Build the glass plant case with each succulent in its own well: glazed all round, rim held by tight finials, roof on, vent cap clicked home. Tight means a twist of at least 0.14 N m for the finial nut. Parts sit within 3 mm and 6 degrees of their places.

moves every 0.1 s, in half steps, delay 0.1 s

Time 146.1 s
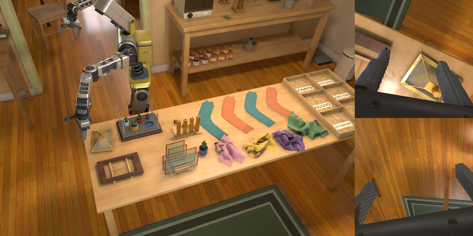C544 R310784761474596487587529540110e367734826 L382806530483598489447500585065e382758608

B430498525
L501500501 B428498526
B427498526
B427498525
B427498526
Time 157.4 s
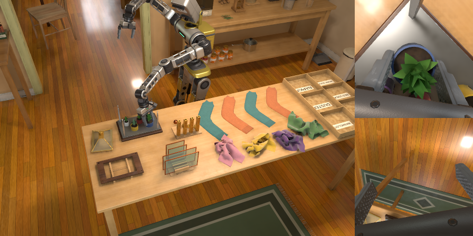C544 R412784760478596480573529562110e450734837 L465850600522596481436500423055e490785672

hold
hold
L500500500500500500514
L500500500500500500509
hold
hold
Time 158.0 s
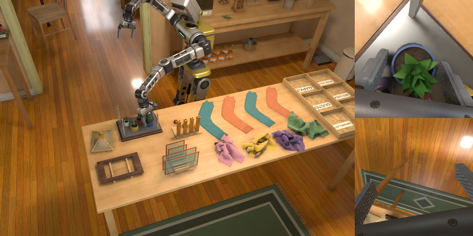C544 R412784760478596480573529562110e450734838 L465850601522596481436500423064e490785672

R497498507500502500500 L500492500
R490498528499508498500 L500468500
R480500554497518495500 L498444501
R471502581494526494500 L498424501
R464504599493532493500 L500414500
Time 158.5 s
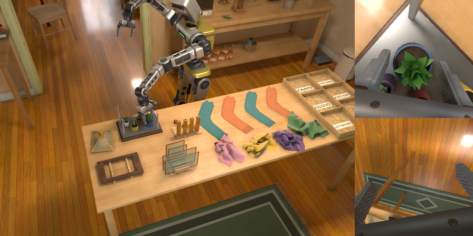C544 R409784765479596481577529557110e452736841 L465844600522596481436499423064e489783673

R463502608493534493500e532536556 L500404500
R463502608493534493500e532536549 L503398501
R463500605493534493500e524546541 L512392500503496501500
R466502598494532494500 L531400496504488502500
R474502577495524496500 L569432493503474505500e498462501
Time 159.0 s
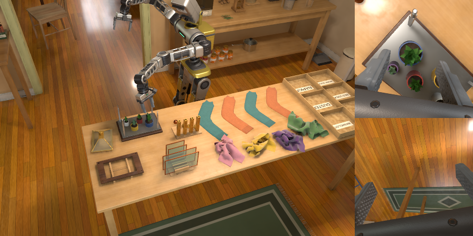C544 R400784793479596480592526529110e459747855 L466818601522596481437500423064e486771675

R482500550496516498500 L602468491505462508500e498478501
R491500523499508498500 L615492490507458510500
R497500507 L618500487507456510500
L619502489505456511500
L619502489503454512500
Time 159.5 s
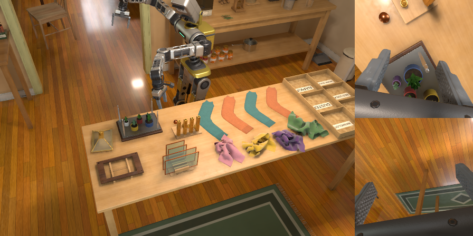C544 R395784805479596480596524516110e462751859 L491808598518598492464500407064e487766674

L617508489503454512500e519492459
L614516488502456511500e525492450
L614526488500458512500
L611536487499458510500
L604546487499460510500
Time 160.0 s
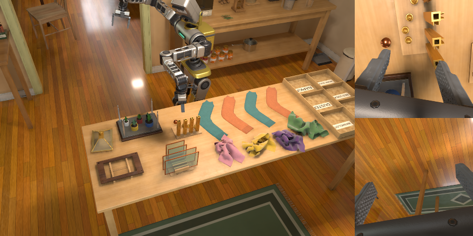C544 R395785805479596480596524516110e462752858 L522812596508600500505500400064e492765662

L595550488498464508500
L574542493497472507500
L549530494498482504500
L524514496499492503500
hold
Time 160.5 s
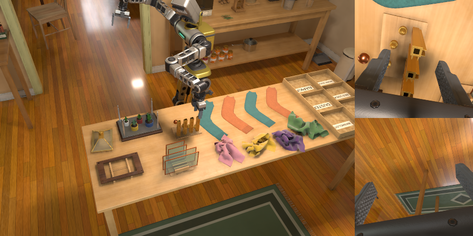C544 R395784805479596480596524516110e462752858 L544823593500600500533500406064e501769651

hold
hold
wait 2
R502502499 L498502501
hold
L500502500
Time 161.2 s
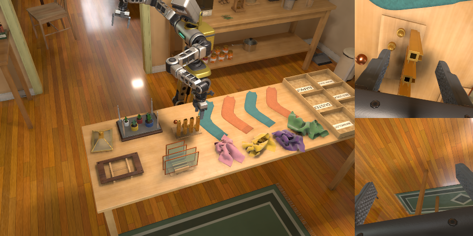C544 R395784805479596480596524516110e462752858 L545823593500600500534500406064e501769650

hold
hold
R500504500 L502528499500500500470
L502550499
L501552497500498500500
L501538497
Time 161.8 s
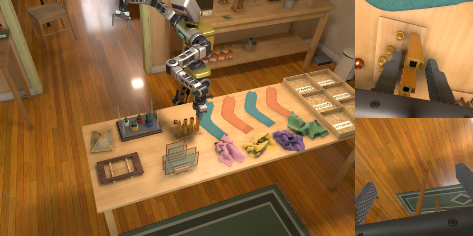C544 R396785805479596480596524516110e462752858 L545830593500600500534500406034e502772650

L502522499
L500506500
hold
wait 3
L500498500
L500496500
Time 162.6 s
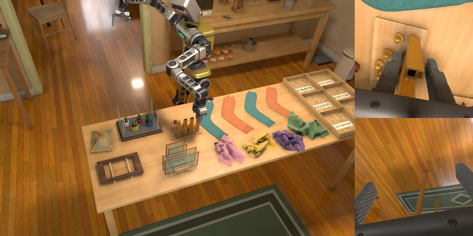C544 R396785805479596480596524516110e462752858 L545834593500600500535500406034e502775650

hold
hold
L500500500500500500466
hold
hold
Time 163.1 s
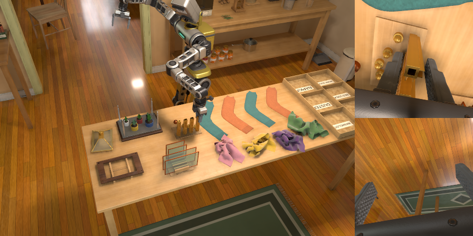C544 R396785805479596480596524516110e462752858 L545833593500600500535500406032e502775650

hold
L500498500
L500482500
L500458500
L500438500
L501428502
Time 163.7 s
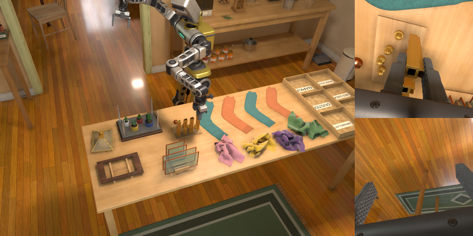C544 R396785805479596480596524516110e462752858 L545827593500600500535500406022e502773650

L500412500
L500394500
L496382501500504500500e506436498
L488380500500508500500e505416508
L462398501500524500500e499418520
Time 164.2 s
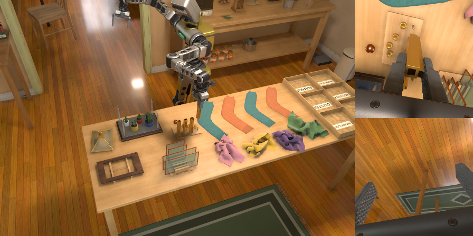C544 R396785805479596480596524516110e462752858 L544801593500600500533500406022e502760650

L432422501500546500500e487444532
L411456503500560500500e478472536
L403482501500566500500e475490535
L401498502500566500500e476498532
R500502500 L401502502500566500500e479500530
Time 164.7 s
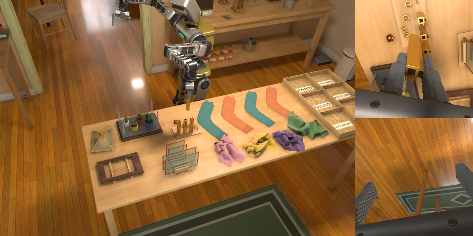C544 R396785805479596480596524516110e462752858 L524787593500600500486500401022e499747657

L401500502500566500500
L401498502501568502500
L401500502501568502500
L403500501500566500500
L403500501498566501500
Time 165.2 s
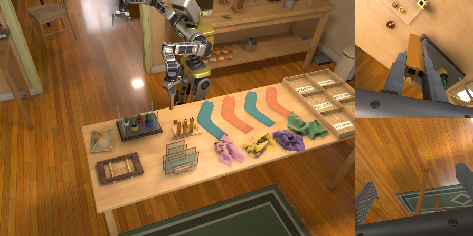C544 R395785805479596480596524516110e462752858 L498787593500600501431501427022e495748663

L404500503499564503500
L425508501501552502500
L451520501500534500500
L476518499500516500500e501502502
hold
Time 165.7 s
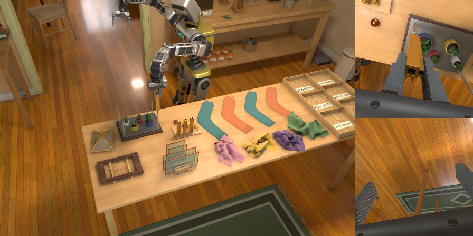C544 R395785804479596480596524516110e462752858 L479790594500600500406501465022e495750662

L500500500
hold
hold
hold
hold
L502504499
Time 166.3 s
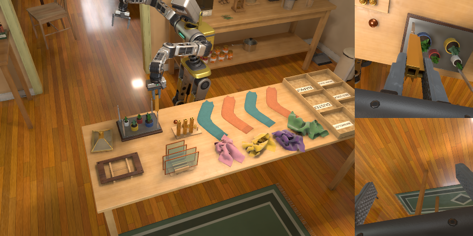C544 R395785805479596480596524516110e462752858 L478790594500600501406500466022e495749662

L503508498498502501500
L503512498
L502512499
L500512500
L500510500
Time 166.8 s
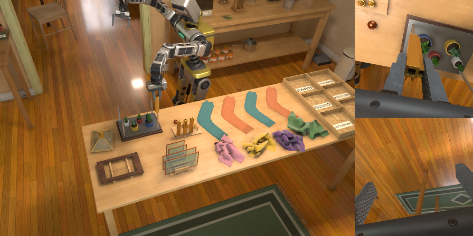C544 R395785805479596480596524516110e462752858 L479792593500600500406500467022e494750663

L500510500
L500510500
L500512500
L500512500
L500512500
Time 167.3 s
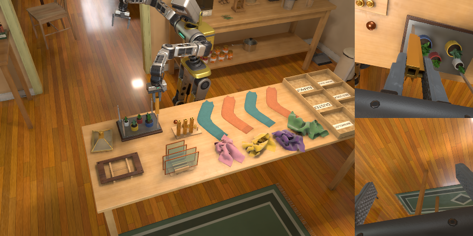C544 R395785805479596480596524516110e462752858 L479796593500600500406500466022e493752663

L500512500
L500510500
L500510500
L501510497
hold
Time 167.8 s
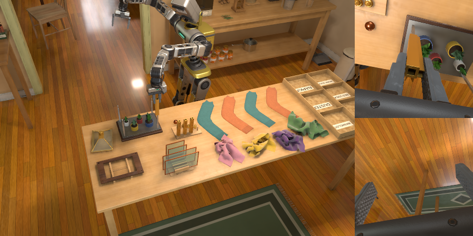C544 R395785805479596480596524516110e462752858 L479799594500600500406500467022e493753663

hold
hold
hold
L500522500
L500544500
L500564500
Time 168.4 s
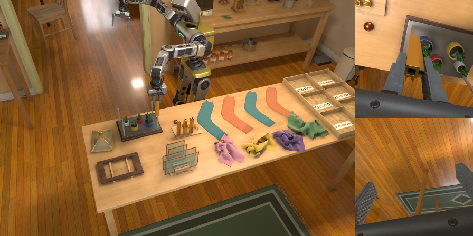C544 R396785805479596480596524516110e462752858 L479802593500600500406500466022e493755663

L501568497
L502572499
L502570499e497528502
L502568499
L502558499
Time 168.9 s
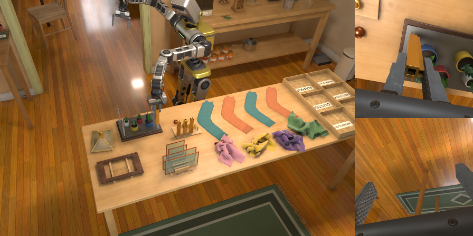C544 R395785805479596480596524516110e462753858 L478820593500600500406500467022e491764665

L502544499
L502528499
L502514499
hold
hold
L500500500
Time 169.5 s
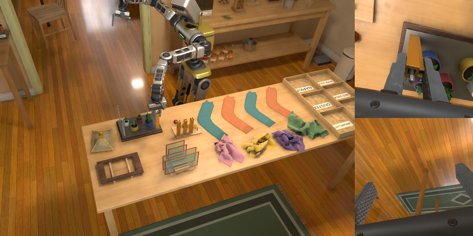C544 R395785805479596480596524516110e462753858 L478828593500600500406500467022e491769664

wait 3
L500502500500500500515
L500502500500500500512
L499500498
hold
L500498500
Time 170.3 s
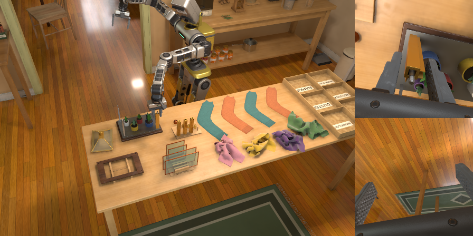C544 R395785805479596480596524516110e462753858 L478828593500600500406500466034e491769664

L501480502
L503458501
L511434498500508500500
L522424497502518499500
L543428496502536499500
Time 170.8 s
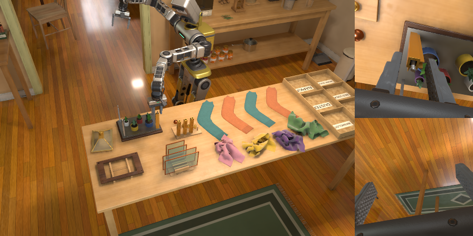C544 R395785805479596480596524516110e462753858 L479820593500600500405500468034e491765665

L564442496500552500500e503464498
L575458494500560500500e506464498
L578468495500562500500e507474493
L578480495500562500500e508486487
L577488493500564500500e510488486
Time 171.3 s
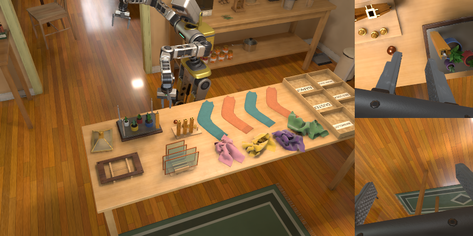C544 R396785805479596480596524516110e462753858 L495806592500600500401500513034e492756664

L577502493501564497500e512492482
L577512493499564498500
L578526495500562500500
L578538495500562500500
L577556493499562498500
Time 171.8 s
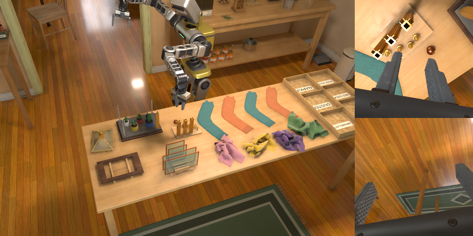C544 R395785805479596480596524516110e462753858 L516807591499600500424500565034e495755660

L572566494499560498500
L560562497500550500500e517520475
L546548497500538500500e516514477
L525526498500522500500e508508490
hold
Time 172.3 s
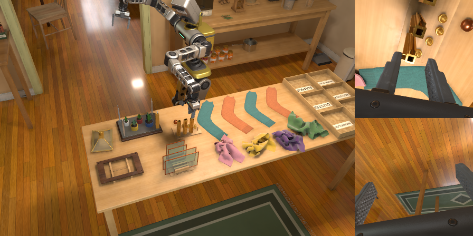C544 R396785805479596480596524516110e462753858 L533822589499600500463500593034e500760653

hold
L500524500
L501546497
L502550496
L501538497
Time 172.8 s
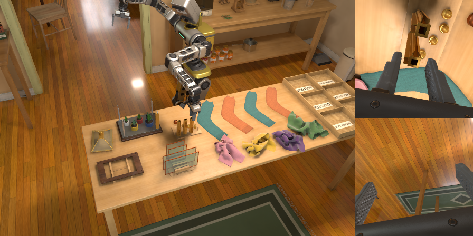C544 R396785805479596480596524516110e462753858 L534828589500600500466500594034e500763652

L500520500
L498506501
hold
hold
L500500500500502500466
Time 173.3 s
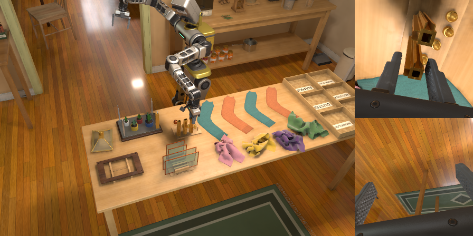C544 R395785805479596480596524516110e462753858 L534833589500600500466500594034e500766651

hold
hold
hold
hold
hold
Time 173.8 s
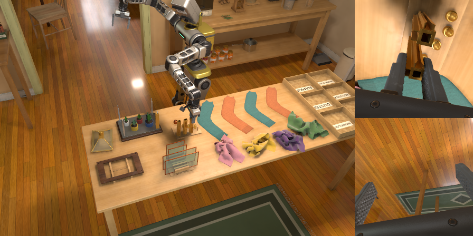C544 R395785805479596480596524516110e462753858 L534833589500600500467500594021e500766651

L500496500
L500476500
L500452500
L500432500e499462506
L500422500e502456503
L500406500e505448504
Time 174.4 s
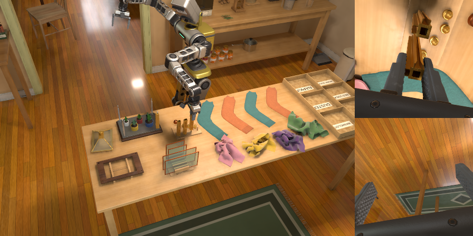C544 R395785805479596480596524516110e462753858 L534824589500600500467500594022e500761652

L498392501
L482386509
L461394521
L431424537
L407456551
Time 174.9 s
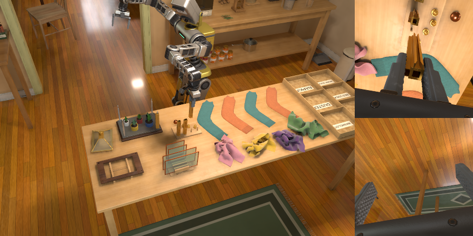C544 R396785805479596480596525516110e462753858 L530797591500600500467500594022e500748656

L392478558500498500500e455496577
L388488559e459500579
L389490560e465504575
L389490560e472504571
L389490560
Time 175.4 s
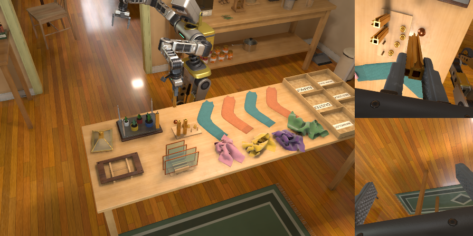C544 R395785805479596480596524516110e462753858 L503790606500600499466500594022e489747676

L388488559
L391490559
L397492555
L422504541
L453516526
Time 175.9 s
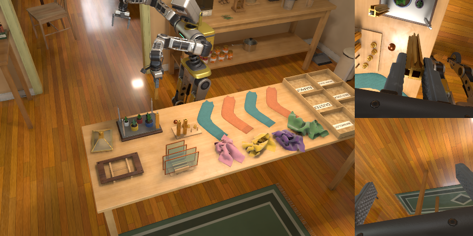C544 R395785805479596480596524516110e462753858 L474787621500600500466500594022e484749691

L479514511
hold
L502500499
hold
hold
hold
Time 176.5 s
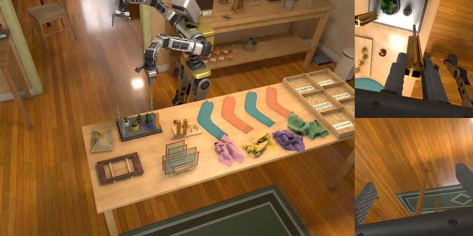C544 R395785805479596480596524516110e462753858 L468790624499600500466500594022e484751693

L500502500
L500506500
L500510500
L502512499
L502512499502500499500
L500512500
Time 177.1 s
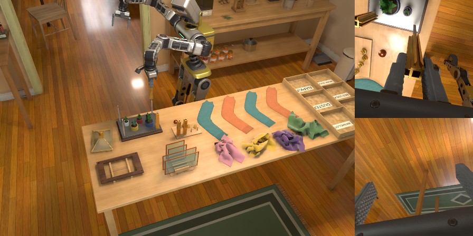C544 R395785805479596480596524516110e462753858 L468792624500600500466500594022e483752693

L499510498
L500510500
L500510500e501498504
L500512500
L500510500
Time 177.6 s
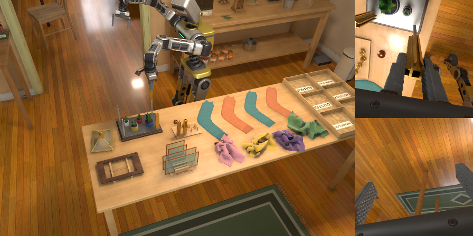C544 R395785805479596480596524516110e462753858 L468795624500600501466499594022e483753693

L500512500
L500512500
L500512500
L500510500
L500506500
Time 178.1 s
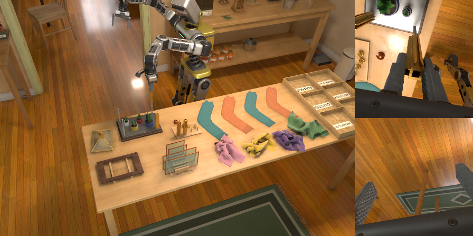C544 R395785805479596480596524516110e462753858 L468798624500600501466499594022e483754694

hold
hold
L500520500e497522502
L500544500e493560500
L500562500e493580500
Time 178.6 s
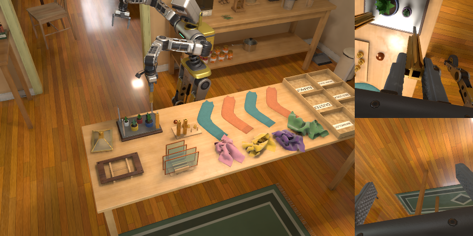C544 R396785805479596480596524516110e462753858 L468800624500600500466499594022e482756694

Re500498500 L500568500e497578499
L500572500e501566502
L500572500e504560502
L500566500
L500560500
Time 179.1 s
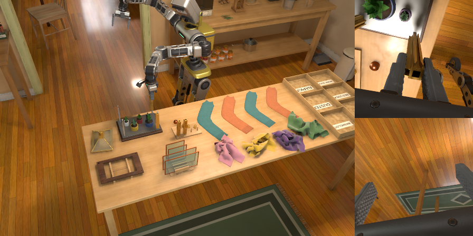C544 R395785805479596480596525516110e462753858 L468818624500600500466500594022e482775694

L500544500
L500528500
L500512500
hold
hold
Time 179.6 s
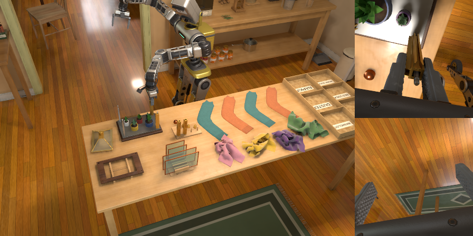C544 R396785805479596480596525516110e462753858 L468828624500600500466500594022e483780694

L500504500500500500515
L500504500500500500512
hold
hold
L500484500
L500458500
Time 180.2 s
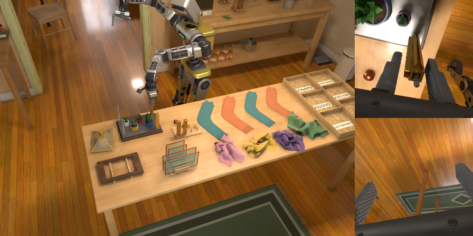C544 R395785805479596480596524516110e462753858 L468829624500600500466499594034e483780694

L502432499
L503414498
L526426481
L563460457
L592490436
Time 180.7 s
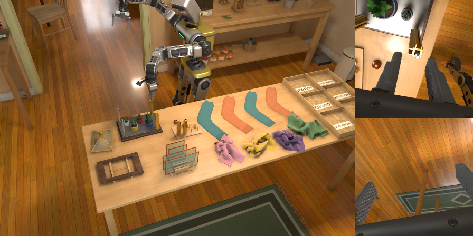C544 R395785805479596480596524516110e462753858 L468813624500600500466500594034e482773692

L599500428
L600502430e517490431
L601504432e520476432
L598510431e526484430
L597520432
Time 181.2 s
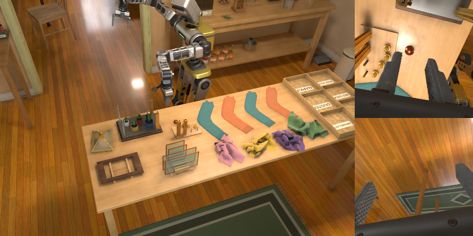C544 R395785805479596480596524516110e462753858 L495811605499600501466499594034e486771675

L595534433
L591546438
L578544447
L558538460
L534524475497500499500
